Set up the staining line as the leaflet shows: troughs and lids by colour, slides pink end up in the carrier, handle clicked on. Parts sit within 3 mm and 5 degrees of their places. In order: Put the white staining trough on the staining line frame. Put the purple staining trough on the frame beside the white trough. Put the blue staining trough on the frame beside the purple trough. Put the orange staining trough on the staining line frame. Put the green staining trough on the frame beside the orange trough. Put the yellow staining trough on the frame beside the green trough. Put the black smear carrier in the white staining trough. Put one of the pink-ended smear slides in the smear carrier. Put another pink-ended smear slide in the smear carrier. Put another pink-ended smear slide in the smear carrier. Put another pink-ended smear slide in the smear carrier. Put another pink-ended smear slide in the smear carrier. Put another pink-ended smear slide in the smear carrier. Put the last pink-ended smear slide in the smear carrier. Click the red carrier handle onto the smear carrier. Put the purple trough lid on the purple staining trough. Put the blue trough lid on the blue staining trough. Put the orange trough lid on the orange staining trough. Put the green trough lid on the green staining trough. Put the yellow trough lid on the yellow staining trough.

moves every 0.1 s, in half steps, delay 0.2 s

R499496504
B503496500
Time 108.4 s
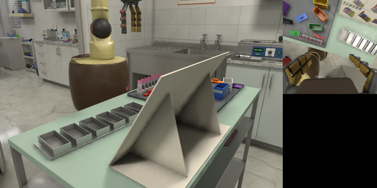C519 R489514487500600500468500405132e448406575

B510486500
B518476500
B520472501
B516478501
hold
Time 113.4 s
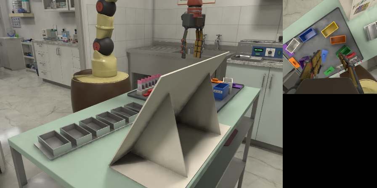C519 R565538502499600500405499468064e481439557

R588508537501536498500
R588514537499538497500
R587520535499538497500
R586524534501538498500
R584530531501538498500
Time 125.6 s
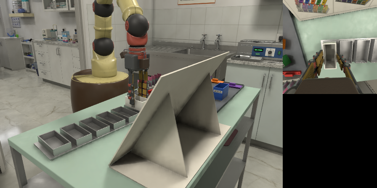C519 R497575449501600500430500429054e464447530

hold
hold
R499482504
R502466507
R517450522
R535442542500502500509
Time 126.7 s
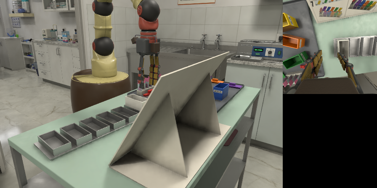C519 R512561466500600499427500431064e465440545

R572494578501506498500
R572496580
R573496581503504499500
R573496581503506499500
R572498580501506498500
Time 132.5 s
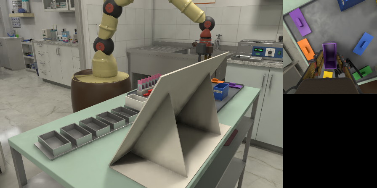C519 R591572549501600500415501447045e501449569

R478410479500498500500
R462418461502498501500
R445430444502498501500
R435442431500496500500
R428454426500496500500
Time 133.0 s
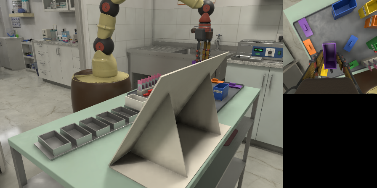C519 R584552542502600501416502446045e489441569

R425464423500496500500
R423474422500496500500
R424478420498494499500
R422484420498496499500
R420488421500496500500
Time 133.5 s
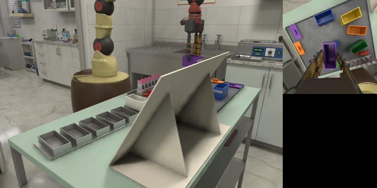C519 R565543522504600501418504442045e475436566

R421492421500496500500
R422496420498496499500
R422500420498496499500
R421500421498494499500
R421498421
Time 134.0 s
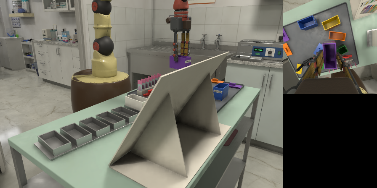C519 R544542500506600502421506439045e466434562

R421498421499496502500
R421498421500496500500
R422498420498496499500
R421500421498494499500
R421504421
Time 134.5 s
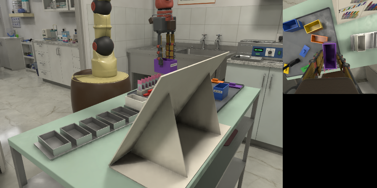C519 R524541478507600503424507436045e461435556

R423508422498496499500
R423510422498496499500
R424518425498496499500
R424524425498496499500
R426532427497494501500
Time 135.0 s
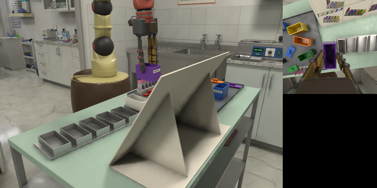C519 R503544457509600503427509433045e458438545

R429538431497494501500
R436550438498496499500
R445558448
R464560466
R481554484
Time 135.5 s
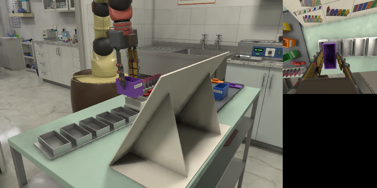C519 R486556439510599503429509430045e456445530

R491538494
R496522500
R499510504
hold
hold
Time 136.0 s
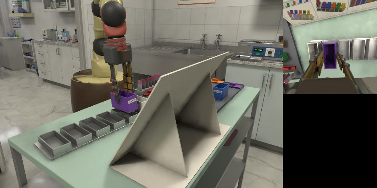C519 R483566436509600503429508430045e456448525

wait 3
R499494504
hold
R500496504
hold
hold
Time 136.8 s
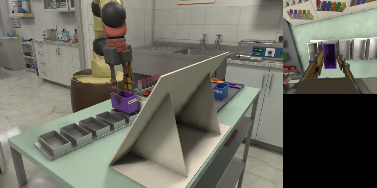C519 R483566437509600503429508430045e456448525

R499504504500498500500
R499510504
R499510502
R497504501
R497500503
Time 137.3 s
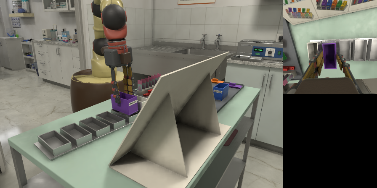C519 R484569437509600503430508429045e456449524

R495498502
R495498502
R497498503499500502500
R500500504497500507500
R504504506495498513500
